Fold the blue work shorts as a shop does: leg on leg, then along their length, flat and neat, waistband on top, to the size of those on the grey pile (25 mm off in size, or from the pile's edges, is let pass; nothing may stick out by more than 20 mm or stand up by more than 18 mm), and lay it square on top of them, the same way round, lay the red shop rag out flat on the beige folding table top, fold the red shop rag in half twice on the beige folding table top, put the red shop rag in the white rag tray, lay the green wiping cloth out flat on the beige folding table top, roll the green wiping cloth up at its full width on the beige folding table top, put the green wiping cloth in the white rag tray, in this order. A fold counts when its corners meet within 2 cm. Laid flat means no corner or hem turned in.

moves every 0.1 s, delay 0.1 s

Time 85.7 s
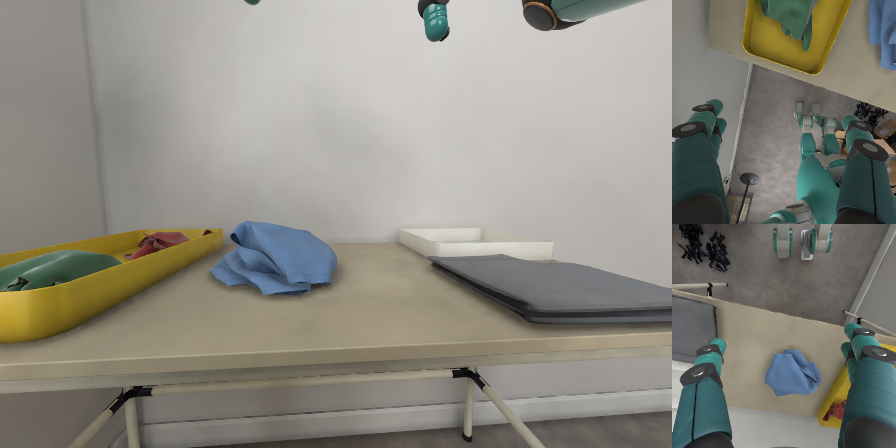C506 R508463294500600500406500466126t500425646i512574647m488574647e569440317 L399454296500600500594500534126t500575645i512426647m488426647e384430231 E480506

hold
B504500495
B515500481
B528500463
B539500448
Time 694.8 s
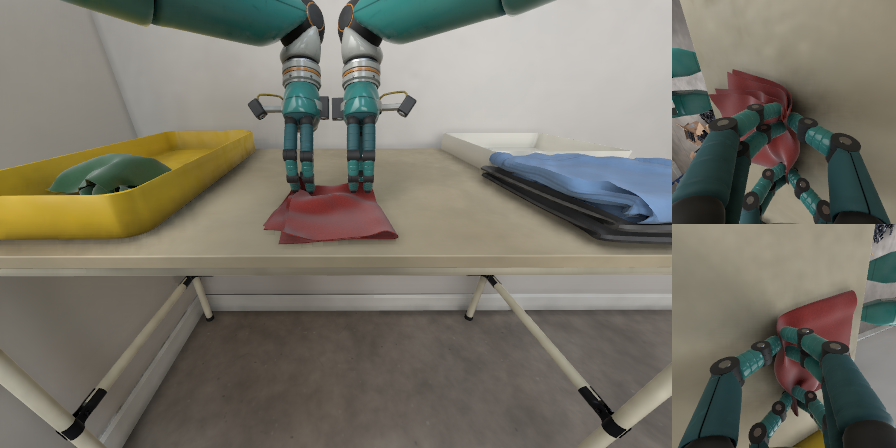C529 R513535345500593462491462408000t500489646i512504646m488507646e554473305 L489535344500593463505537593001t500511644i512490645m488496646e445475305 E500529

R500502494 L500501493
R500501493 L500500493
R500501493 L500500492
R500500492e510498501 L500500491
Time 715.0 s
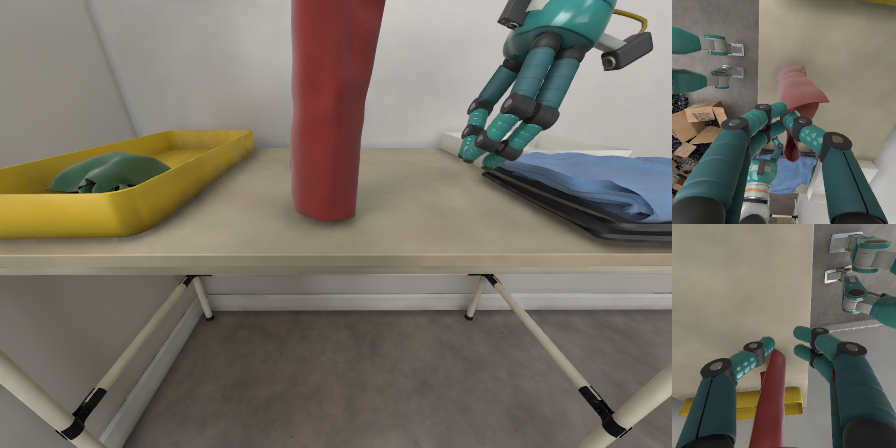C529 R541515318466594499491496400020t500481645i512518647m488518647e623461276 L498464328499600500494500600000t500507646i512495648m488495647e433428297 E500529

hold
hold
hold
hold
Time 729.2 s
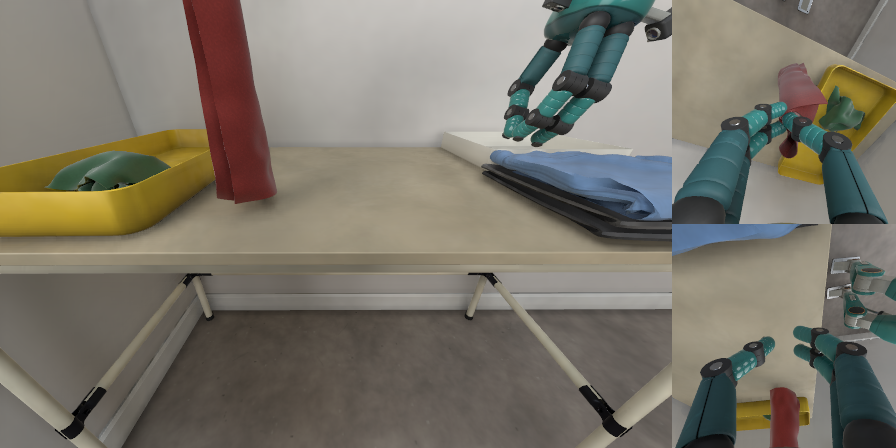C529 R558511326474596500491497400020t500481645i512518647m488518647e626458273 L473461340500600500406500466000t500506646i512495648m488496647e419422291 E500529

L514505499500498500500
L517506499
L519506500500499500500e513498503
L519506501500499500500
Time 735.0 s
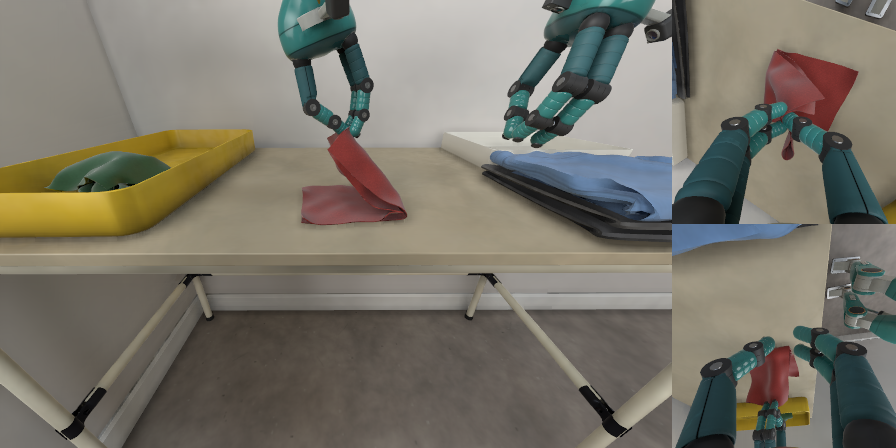C529 R558511326473596500491497400020t500481645i512518647m488518647e626458273 L505512339535593505411535470000t500506646i512496648m488497646e419449301 E500529

L488514498501500492500
L489513498501500493500
L492510498501500494500
L495507499500500496500
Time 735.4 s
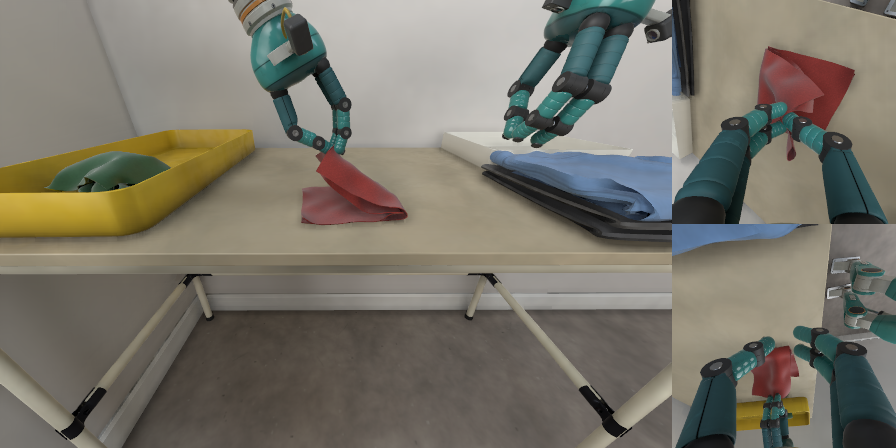C529 R558511326473596500491497400020t500481645i512518647m488518647e626458273 L500518339546589506416546471000t500506646i512496648m488497646e409455298 E500529

L497504500500500498500
hold
hold
hold
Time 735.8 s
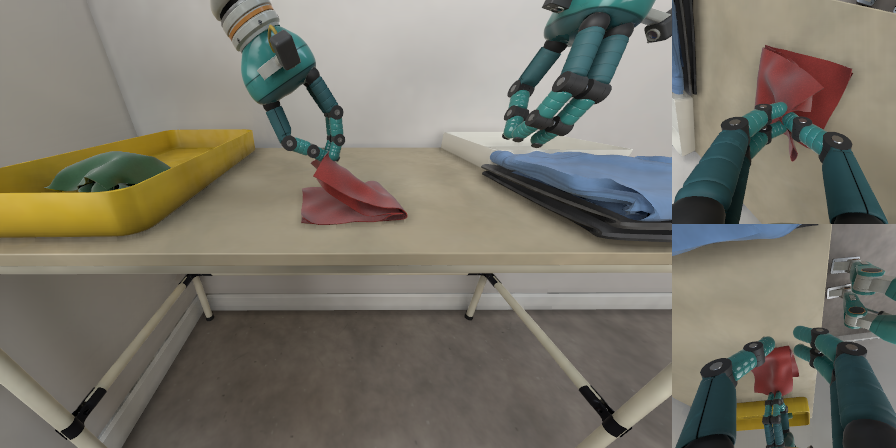C529 R558511326473596500491497400020t500481645i512518647m488518647e626458273 L499520339550587507418549471000t500506646i512496648m488497646e406457297 E500529

hold
hold
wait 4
L500501500499498500500
L499501500497496499500e501496500
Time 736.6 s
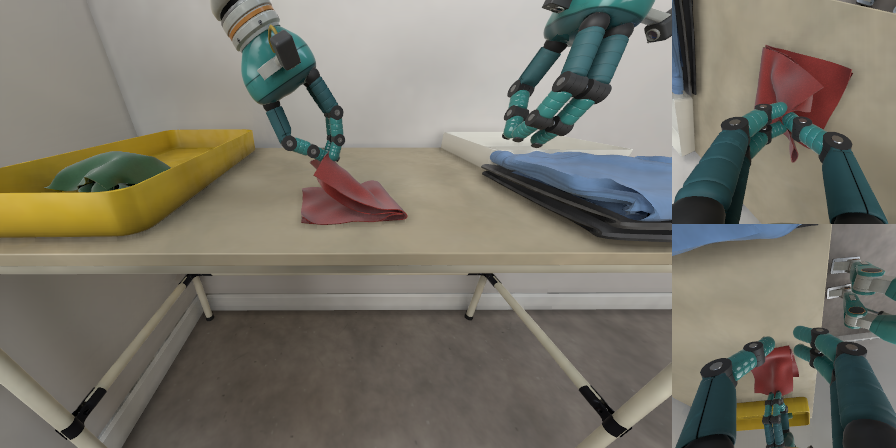C529 R558511326474596500492497400020t500481645i512518647m488518647e626458273 L499520339549587507418549471000t500506646i512496648m488497646e406457297 E500529

L499501499496494499500
L500500500496491499500
L500501499495490499500
L499500499494490499500
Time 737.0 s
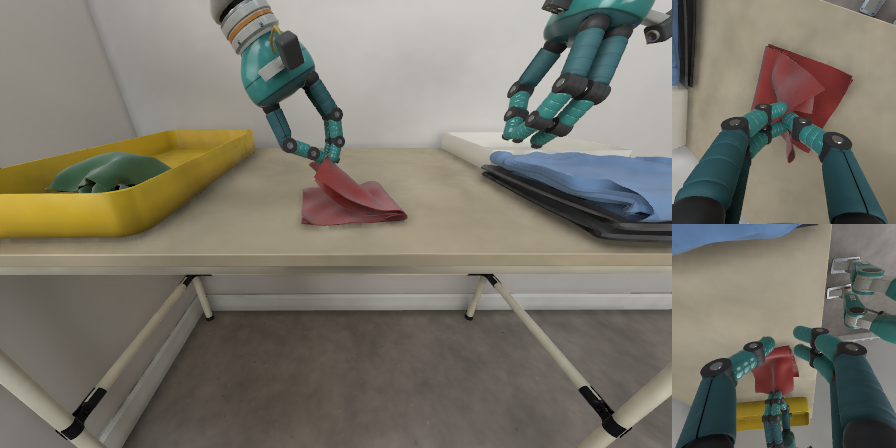C529 R558511326474596500491497400020t500481645i512518647m488518647e626458273 L498521338550586507422548460000t500506646i512496648m488497646e406456297 E500529

L499500500494490499500
L499501500494489500500
L500501500494489500500
L500501499494489499500
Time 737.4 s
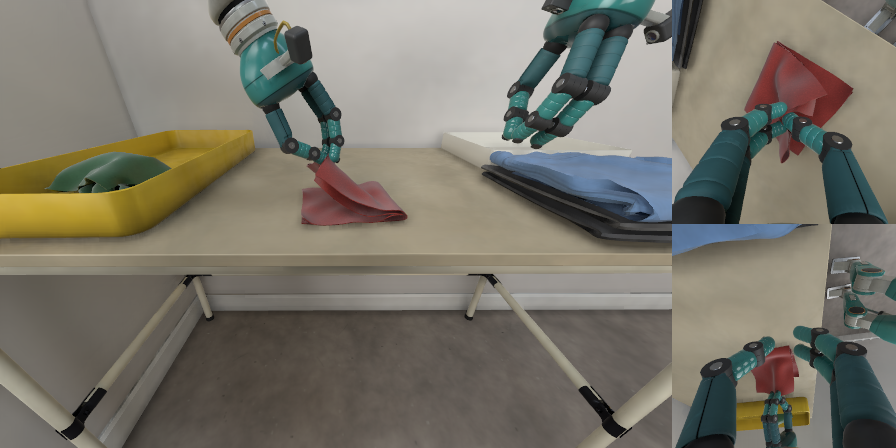C529 R558511326474596500492497400020t500481645i512518647m488518647e626458273 L498521338550587507430544444000t500506646i512496648m488497646e406455297 E500529

L499501499494489499500
L499500499494490499500
L499500500494490499500
L499501500494489499500
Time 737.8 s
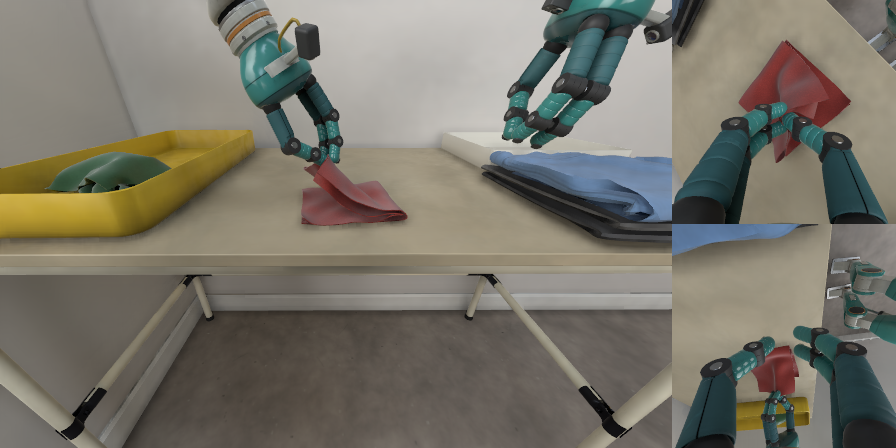C529 R558511326474596500492497400020t500481645i512518647m488518647e626458273 L498521338550587507441540430000t500506646i512496648m488497646e406455297 E500529

L499501500494489499500
L500501500494489499500
L500500500494490499500e501495500
L500500499495491499500
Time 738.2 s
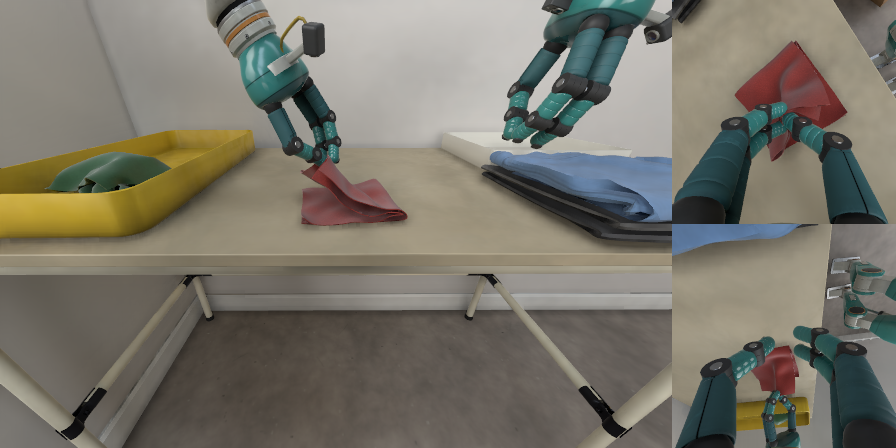C529 R558511326474596500492497400020t500481645i512518647m488518647e626458273 L498522338550586507454533417000t500506646i512496648m488497646e406455297 E500529

L499500500496493500500
L499500500497495500500
L500500500498497500500
hold
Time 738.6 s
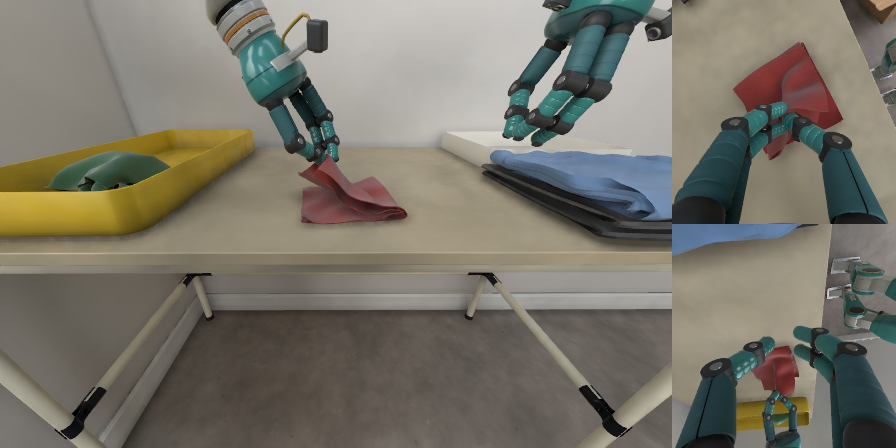C529 R558510326474596500492498400020t500481645i512518647m488518647e626458273 L497521338549587507464528411000t500506646i512496648m488497646e406453297 E500529

hold
hold
L500501500501501498500
L500502499502501496500
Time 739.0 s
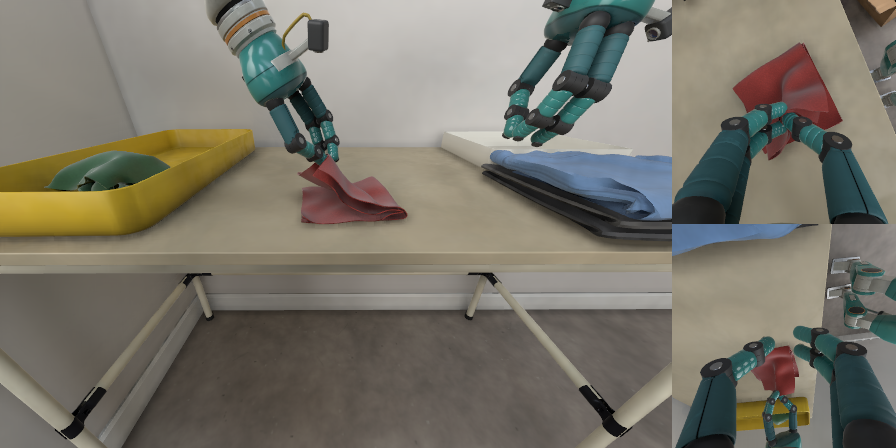C529 R558511326474596500491497400020t500481645i512518647m488518647e626458273 L497521338550587507465527411000t500506646i512496648m488497646e406453297 E500529

L499503499502501495500
L498503500502502494500
L498504500503503492500
L498504499503503492500
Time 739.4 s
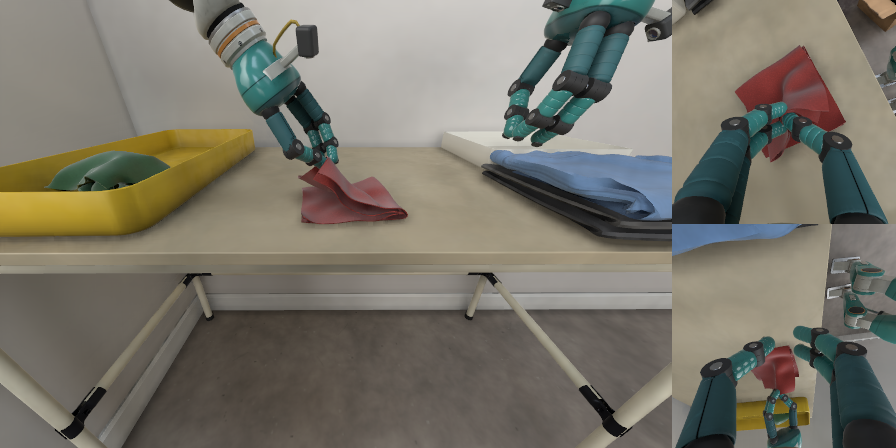C529 R558511326473596500491497400020t500481645i512518647m488518647e626458273 L497523338557582508465533412000t500506646i512496648m488497646e403456295 E500529

L498504499503502492500
L498504499503502492500
L499504499503503492500
L499504499503503492500
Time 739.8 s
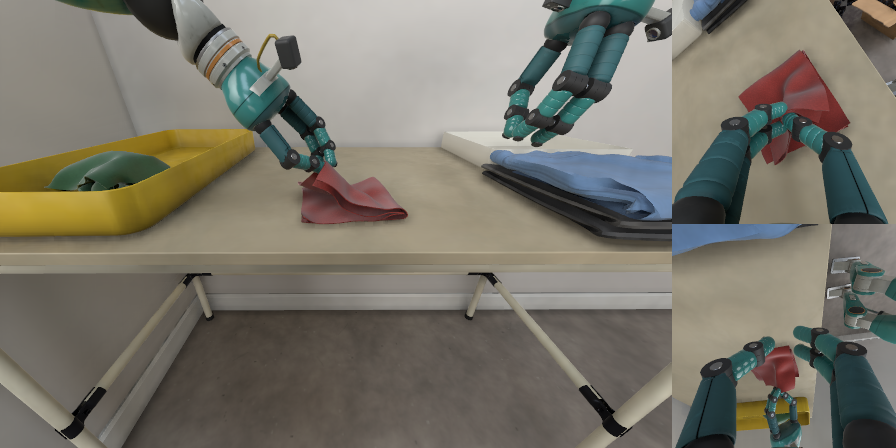C529 R558511326473596500492497400020t500481645i512518647m488518647e626458273 L497524337567574510466542416000t500506646i512496648m488497646e398461292 E500529

L499503500503501494500
L499502500502501496500
hold
hold
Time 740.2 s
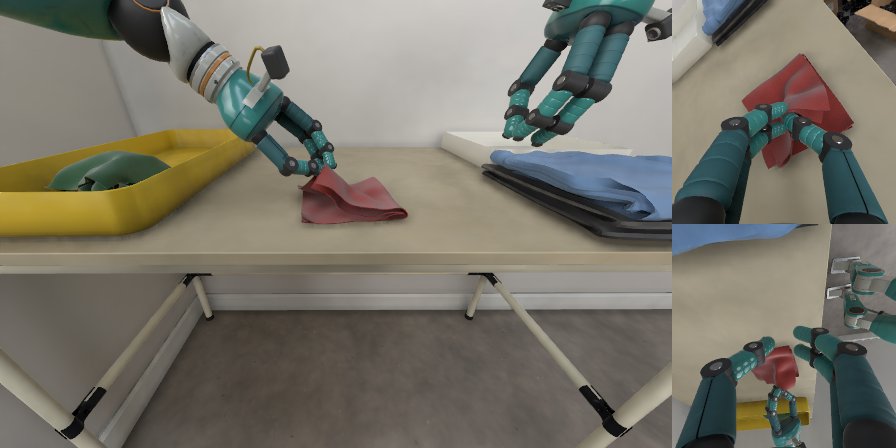C529 R558511326473596500491497400020t500481645i512518647m488518647e626458273 L496525337573568510468547418000t500506646i512496648m488497646e394467290 E500529

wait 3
L500500501
L500500503
L499501505
L499501506
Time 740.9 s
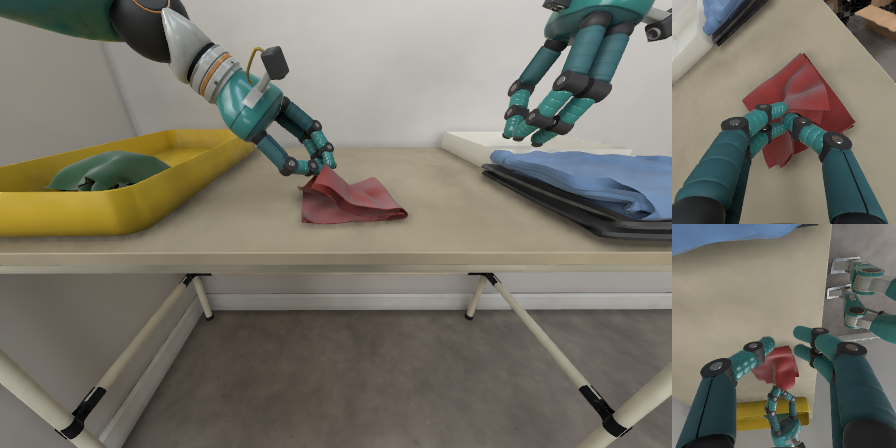C529 R558511326474596500491497400020t500481645i512518647m488518647e626458273 L496525338573568510468547418000t500506646i512496648m488497646e394467290 E500529

L499500507
L499500507
L498500507
L499500506
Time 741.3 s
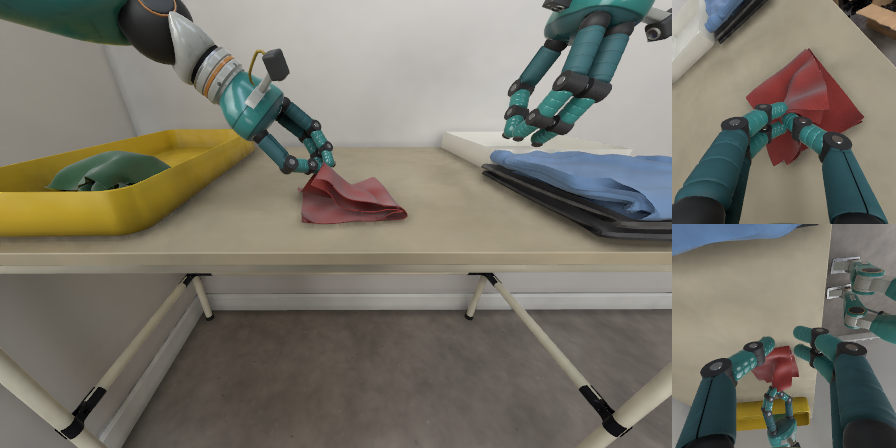C529 R558511326474596500491497400020t500481645i512518647m488518647e626458273 L496525341573568510467547418000t500506646i512496648m488497646e395468291 E500529

L500500505
L500501503
L500500502
hold
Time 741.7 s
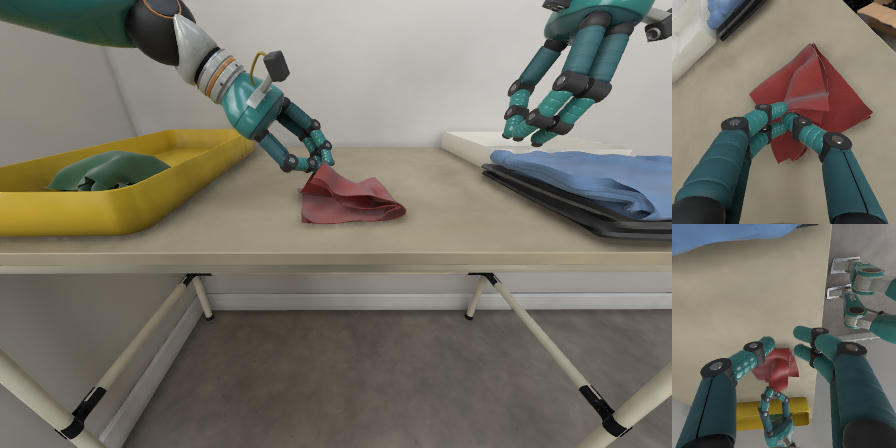C529 R558511326474596500492497400020t500481645i512518647m488518647e626458273 L496526343573568510468547418000t500506646i512496648m488497646e396469291 E500529

L500500500
hold
L500500500500500501500
L501498500501501502500e503493502
L502495499502503503500
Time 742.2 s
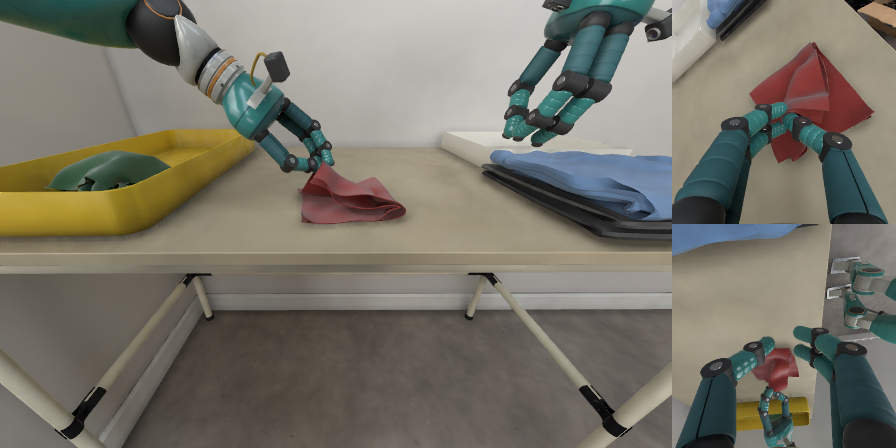C529 R558511326474596500492497400020t500481645i512518647m488518647e626458273 L496525343572568510467547418000t500506646i512496648m488497646e396469291 E500529

L503493498503505504500
L504492498504506506500
L505491498505506507500
L505490499505506507500
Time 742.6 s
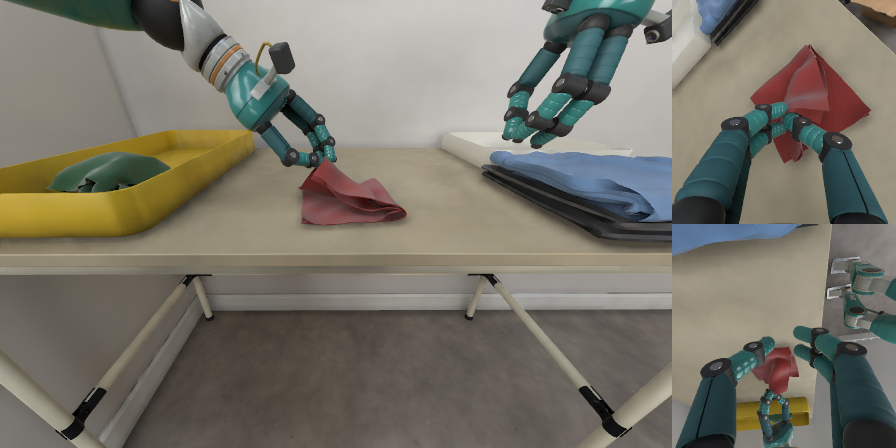C529 R558511326474596500491497400020t500481645i512518647m488518647e626458273 L497523342569572509459548423000t500506646i512496648m488497646e399465293 E500529

L506491499505507507500
L506491499505508507500
L506491499505507507500
L507491499505507507500
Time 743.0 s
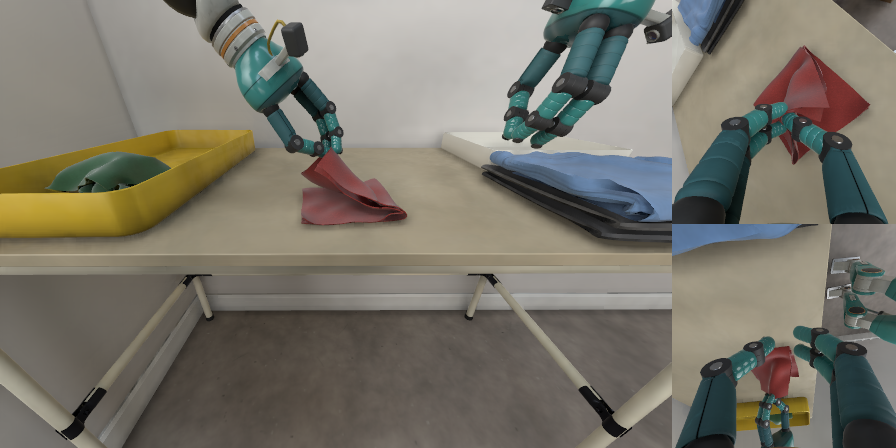C529 R558511326474596500491497400020t500481645i512518647m488518647e626458273 L499519342561579508446549432000t500506646i512496648m488497646e403460295 E500529

L509492499504508508500
L510492500503507508500
L512492500503507508500
L512492500503508508500e521487507
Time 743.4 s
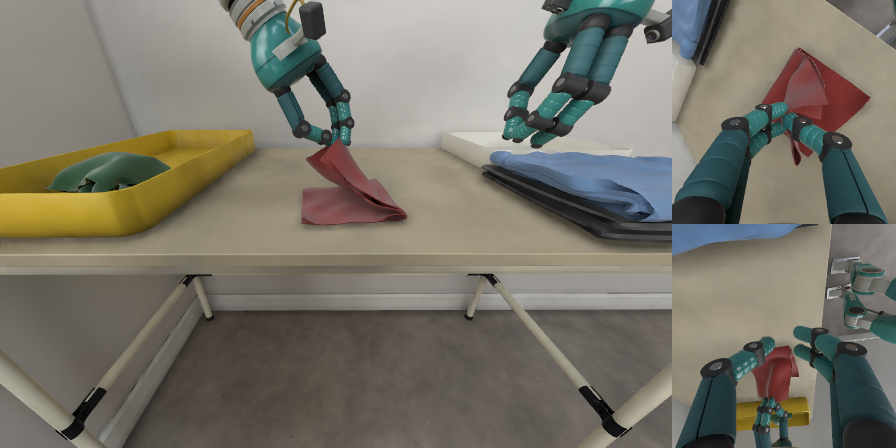C529 R558511326474596500491497400020t500481645i512518647m488518647e626458273 L503516341553585507433546442000t500506646i512496648m488496646e409456298 E500529

L512491500503508508500
L511491500503508508500
L509495499503507509500
L508496500503507508500
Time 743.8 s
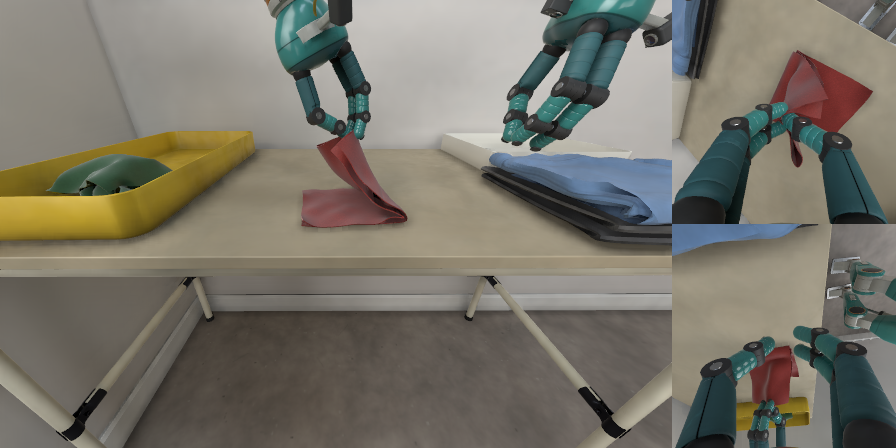C529 R558512325474596500491497400020t500481645i512518647m488518647e626458273 L507513341543590505421540453000t500506645i512496648m488496646e418452301 E500529

L503498500502506504500
L498501499502504499500
L491505498502502494500
L485509498502501491500
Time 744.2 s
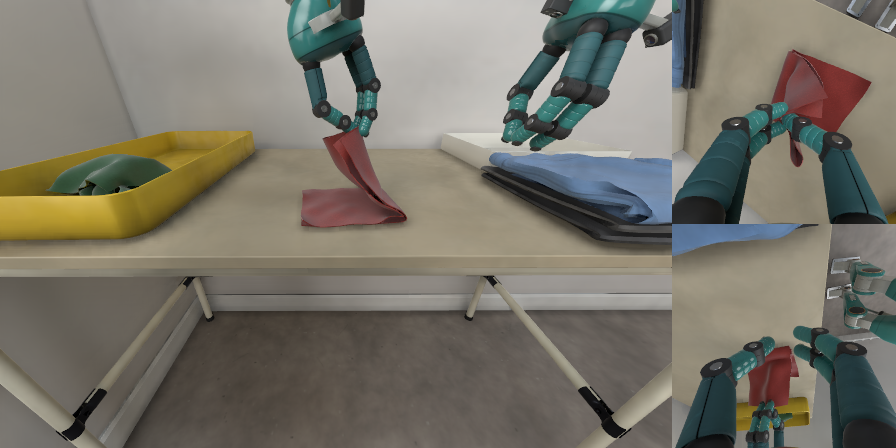C529 R558512325473596500491497400020t500481645i512518647m488518647e625458273 L509512341538593505415536461000t500506645i512496648m488496646e422450302 E500529

L484510498501499491500
L487510498500498492500
L488510498500498492500
L488511499499498492500
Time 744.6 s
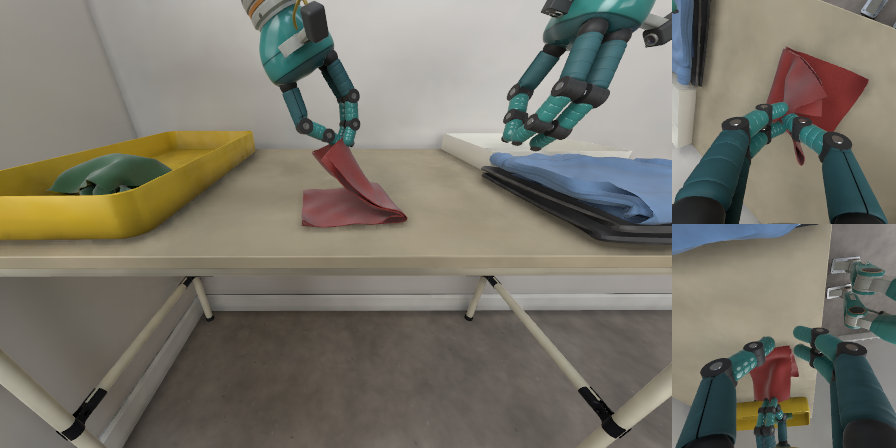C529 R558512325473596500492498400020t500481645i512518647m488518647e626458272 L503516340549587507421548461000t500506645i512496648m488496646e411456299 E500529

L489511499499498493500
L491510499500498494500e485507493
L493508499500498495500
L495506500499499496500
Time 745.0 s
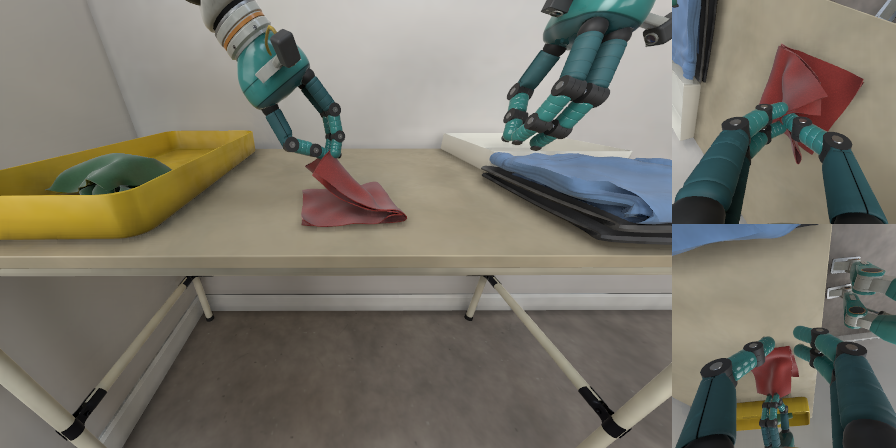C529 R558512326473596500491498400020t500481645i512518647m488518647e626459273 L498521340558581508428555458000t500506645i512496648m488496646e403460295 E500529

L497502500
L499502500500500499500
hold
hold
